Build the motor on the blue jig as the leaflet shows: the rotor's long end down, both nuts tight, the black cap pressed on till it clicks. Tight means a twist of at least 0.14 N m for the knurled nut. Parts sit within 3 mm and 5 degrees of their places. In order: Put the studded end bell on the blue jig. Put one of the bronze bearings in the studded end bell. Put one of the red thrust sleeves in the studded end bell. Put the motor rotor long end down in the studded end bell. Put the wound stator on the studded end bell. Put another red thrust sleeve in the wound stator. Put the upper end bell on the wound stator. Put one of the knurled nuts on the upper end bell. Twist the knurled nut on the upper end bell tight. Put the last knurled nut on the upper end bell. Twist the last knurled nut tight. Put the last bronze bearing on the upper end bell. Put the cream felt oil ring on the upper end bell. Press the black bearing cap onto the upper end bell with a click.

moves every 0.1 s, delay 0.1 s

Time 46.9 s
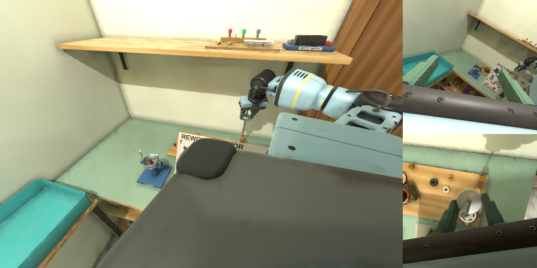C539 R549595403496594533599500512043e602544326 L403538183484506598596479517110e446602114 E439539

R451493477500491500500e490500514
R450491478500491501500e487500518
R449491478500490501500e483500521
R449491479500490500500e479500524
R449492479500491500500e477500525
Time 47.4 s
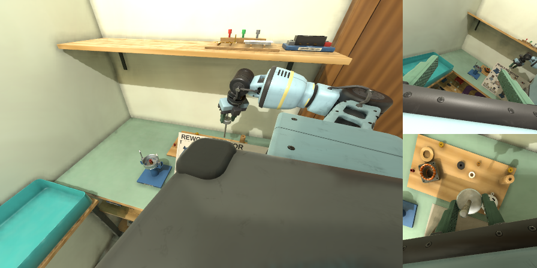C539 R522591391490594532595500530043e594544336 L403538183484506598596479517110e446602114 E439539

R449491480500491500500e474499526
R449491480500490500500e469500527
R449491479500490500500e465501527
R449490481500490501500e463502526
R448491482500490501500
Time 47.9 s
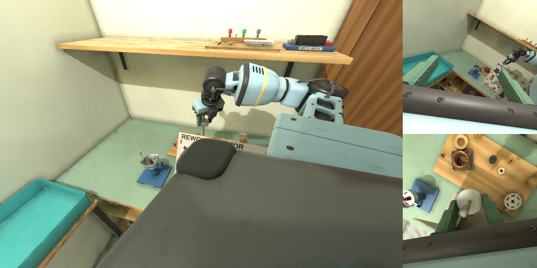C539 R495587380485594530589500546043e577544351 L403538183484506598596479517110e446602114 E439539

R449492482500491500500
R449492482500491500500
R449492482500490500500
R448493483500490501500
R448495483500491501500
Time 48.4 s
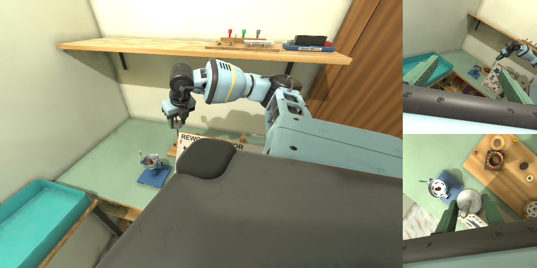C539 R467583370480594526579500561043e552544361 L403538183484506598596479517110e446602114 E439539

R448497484500491500500
R451500486500491500500
R456503488500492501500
R469511491501494501500e473501500
R485523495501496500500e489504500
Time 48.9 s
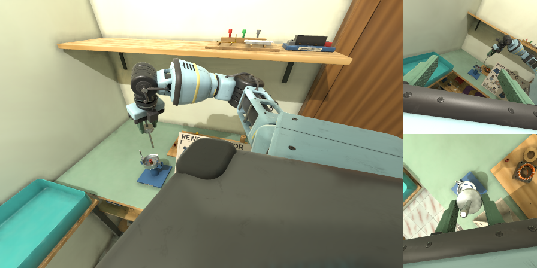C539 R441584363475594523568500573043e529545364 L403538183484506598596479517110e446602114 E439539

R496529498500498501500
R500529499
R500521500
R500510500
hold
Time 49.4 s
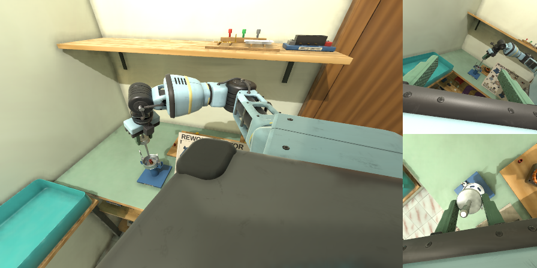C539 R439597362474594522566500575043e529549363 L403538183484506598596479517110e446602113 E439539

hold
hold
R501500500
R501503500
R501505499
R501505499
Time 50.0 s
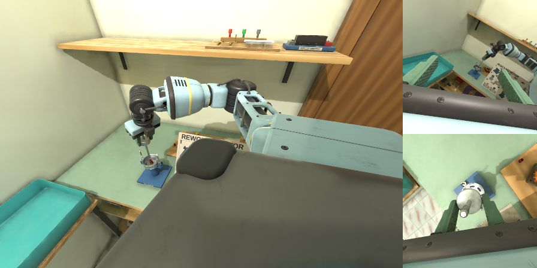C539 R439598362474594522566500575043e529549363 L403538183484506598596479517110e446602114 E439539

R500505500
R500505500
R500505500
R500504500
R501505500
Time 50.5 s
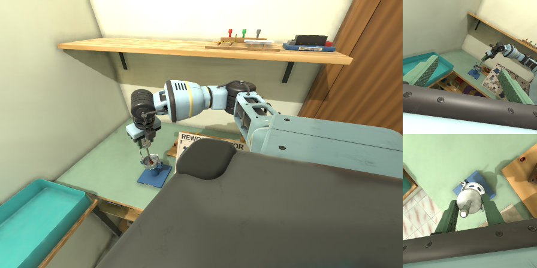C539 R439601362474594522566500575043e529551363 L403538183484506598596479517110e446602114 E439539

R501505499
R500505500
R500504500
R500505500
R500505500
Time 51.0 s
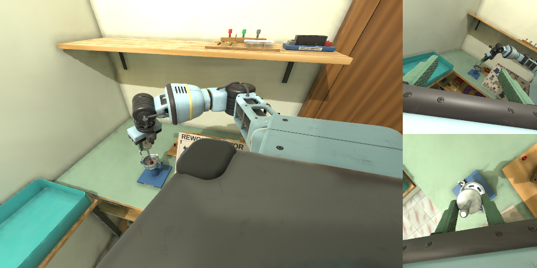C539 R439604362474594522566500575043e530552363 L403538183484506598596479517110e446602114 E439539

R500505500
R500505499
R500505499
R500505499
R500503500
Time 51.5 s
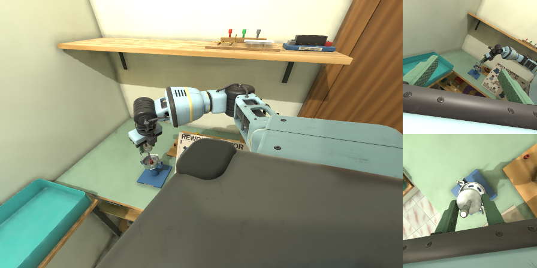C539 R439607362474594522567500575043e529553363 L403538183484506598596479517110e446602114 E439539

R500501500
hold
hold
R500507499
R500516500
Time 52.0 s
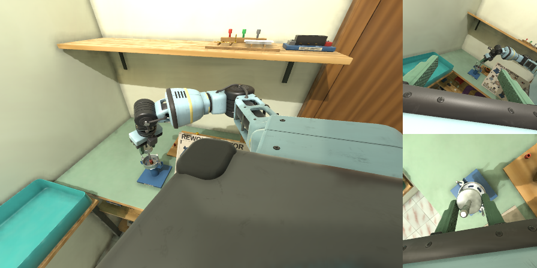C539 R439609362474594522567500575043e529553363 L403538183484506598596479517110e446602114 E439539

R500522500
R500523500
R500522500
R500519500e497504499
R501515499e498502499
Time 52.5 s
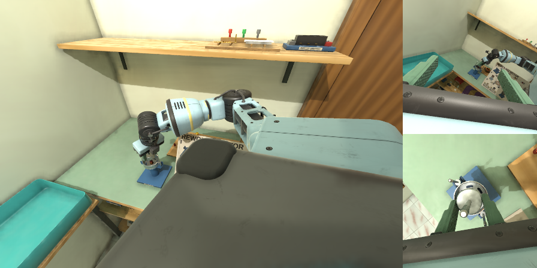C539 R439622362475594522566500575043e528557363 L403538183484506598596479517110e446602114 E439539

R501510500
R501505500
hold
hold
R500501500500500499514
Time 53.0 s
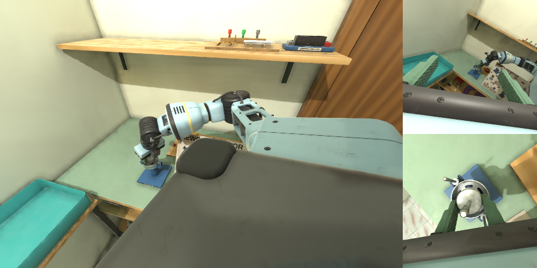C539 R439625362474594523566500575043e528558363 L403538183484506598596479517110e446602114 E439539

R500501500500500499510
hold
hold
R500498500
R500490500
R500480500
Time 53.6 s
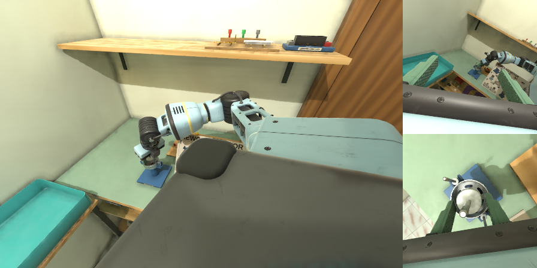C539 R439624362475594522566500575053e528558363 L403538183484506598596479517110e446602114 E439539

R500468500
R500460499
R500459500
R500465500
R500479500
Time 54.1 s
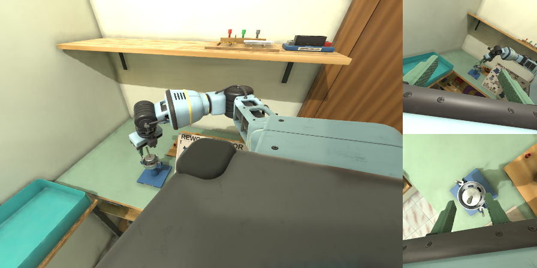C539 R439606362475594523566500575053e529552363 L403538183484506598596479517110e446602114 E439539

hold
hold
R499500500
R500499501500500500540
R505496507500503500540
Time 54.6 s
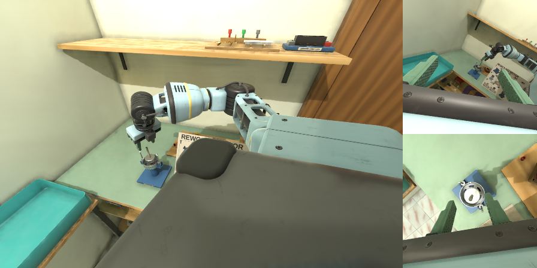C539 R439602362475594522566500575063e529551363 L403538183484506598596479517110e446602114 E439539

R512493515499506499531
R521493525498509499500
R527495532498511499500e523493500
R531498537498512498500e525493499
R532500539498513498500
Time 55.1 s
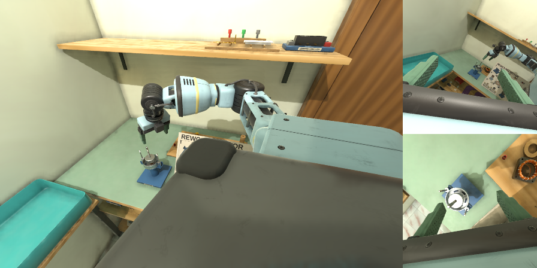C539 R450600376481595523578500562094e538549363 L403538183484506598596479517110e446602114 E439539

R533504540498513498500
R533508540498513499500
R531511539498513499500
R530515538498513499500
R528521535499512499500
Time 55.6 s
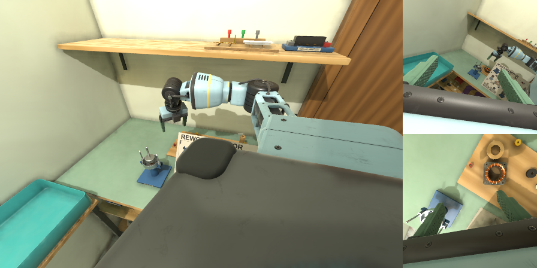C539 R467605397489597523591501542094e548549362 L403538183484506598596479517110e446602114 E439539

R527525533499510499500
R523531527499508499500
R518536521499507499500
R512541515499506499500
R508542510499504500500
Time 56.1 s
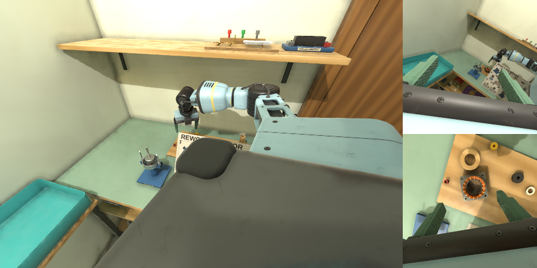C539 R479622411494597522596500527094e548553362 L403538183484506598596479517110e446602114 E439539

R504536505500502500500
R502527502501502500500e494504501
R501514500
R500504500
hold
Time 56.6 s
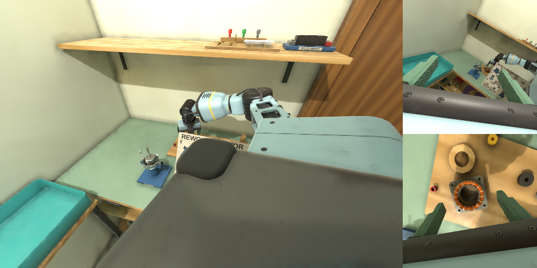C539 R480634412495597522597500524094e546555362 L403538183484506598596479517110e446602114 E439539

hold
R498511501
R497522501
R497528500
R499526500
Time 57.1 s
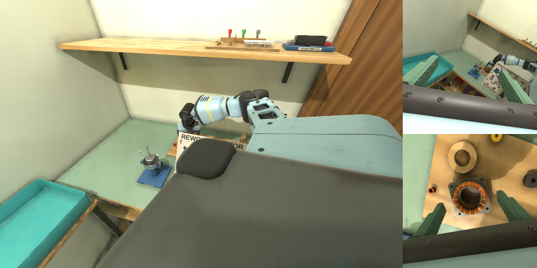C539 R479642412495597522597500524094e543558362 L403538183484506598596479517110e446602114 E439539

R500521500
R500515500
R500508500
R500503500
R500500500
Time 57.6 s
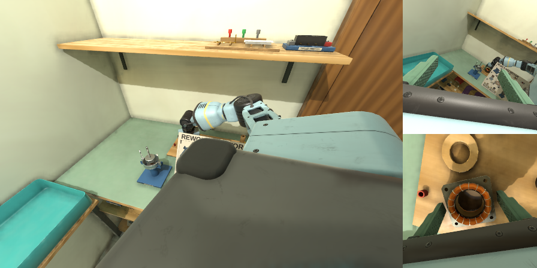C539 R479649412495597522597500524094e540561362 L403538183484506598596479517110e446602114 E439539

hold
R500500500500500500473
hold
hold
hold
R500498500
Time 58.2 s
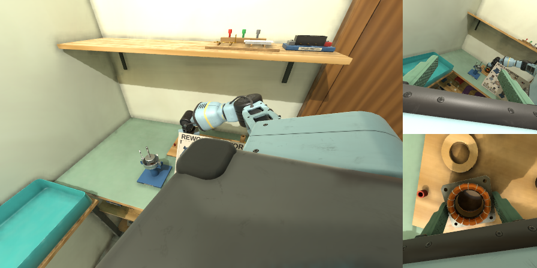C539 R479649412495597522597500524077e540561362 L403538183484506598596479517110e446602114 E439539

R500488500
R499474500
R497459499500499501500
R496450496
R493448493500499500500
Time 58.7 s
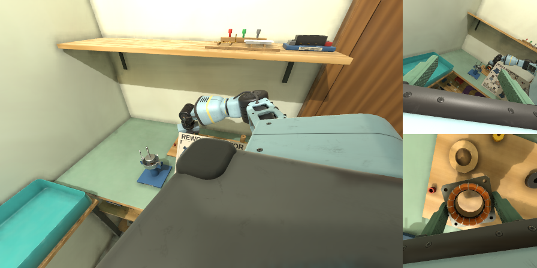C539 R479634411494597522597500525077e545556362 L403538183484506598596479517110e446602114 E439539

R489450488500498500500
R484454481500497500500
R480458475500496500500
R475464470500495500500
R472468466500495500500e488492502
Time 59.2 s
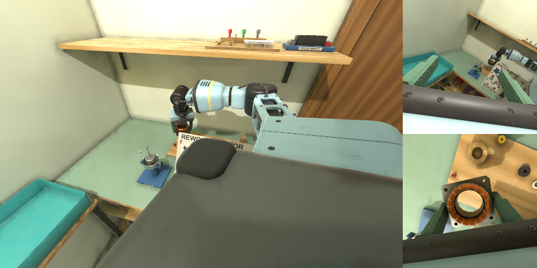C539 R470611401493597521595500531077e546551362 L403538183484506598596479517110e446602114 E439539

R470472463500495500500e483492503
R469475462500495500500
R469481461500494500500
R468481461500494501500
R468485460500494500500
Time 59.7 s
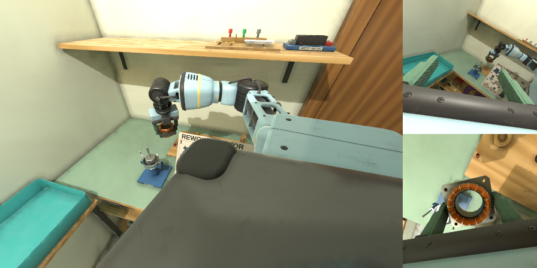C539 R454599381491597521592500540077e536548363 L403537183484506598596479517110e446602113 E439539

R468488460500494500500
R470492463500495500500
R474497467500495500500e474498498
R483509478e483501498
R492520490500498501500e493506499
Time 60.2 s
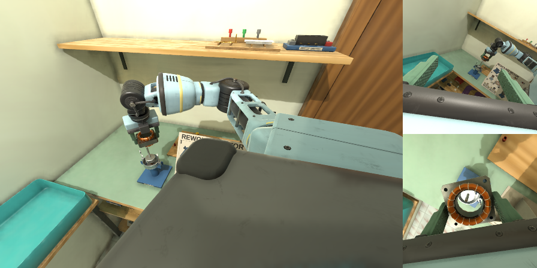C539 R439598363490597520588500548077e522549363 L403538183484506598596479517110e446602114 E439539

R499526497e500509499
R501523499
R501513500500500500500
hold
hold
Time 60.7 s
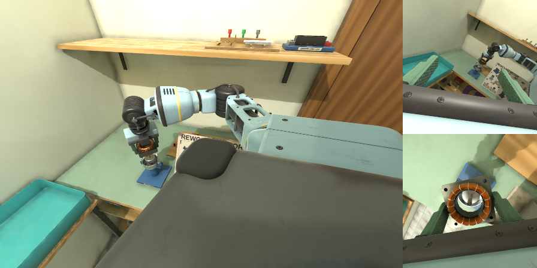C539 R439609362489598519587500549077e521552363 L403538183484506598596479517110e446602114 E439539

hold
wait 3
R501499500
R501500500
R501502500
R500503500
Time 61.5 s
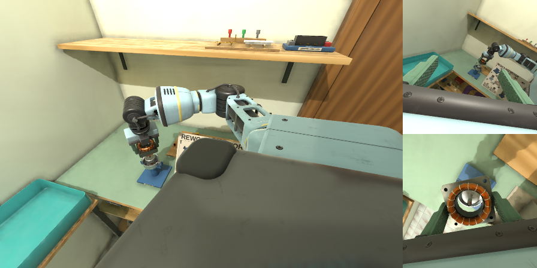C539 R439609363489598519587500549077e521553363 L403538183484506598596479517110e446602114 E439539

R500504500
R500504499
R501504499
R501504499
R500504500
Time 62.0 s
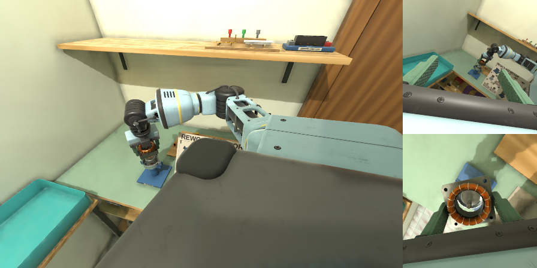C539 R439612363489598519587500549077e521554362 L403538183484506598596479517110e446602114 E439539

R500504500501500501500
R501504500
R501504500500500500500
R500504500
R500504500
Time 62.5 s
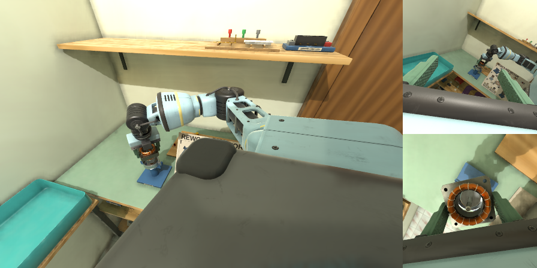C539 R439615363489597519587500549077e521555362 L403538183484506598596479517110e446602114 E439539

R500504500
R500504499
R501504499
R500503500
R500504500
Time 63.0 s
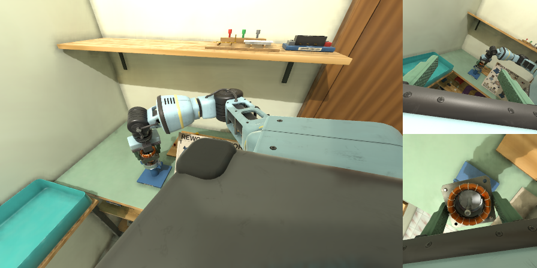C539 R439619362489597519587500549077e521556362 L403538183484506598596479517110e446602114 E439539

R500504500
R501504499
R500503499
R500504499
R500504500
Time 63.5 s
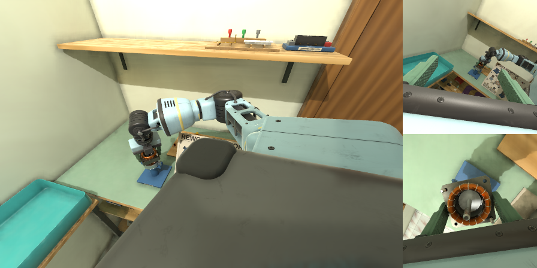C539 R439622363489597520587500549077e521558362 L403538183484506598596479517110e446602114 E439539

R501504500
R500503500
R500503499
R500504499
R500504500
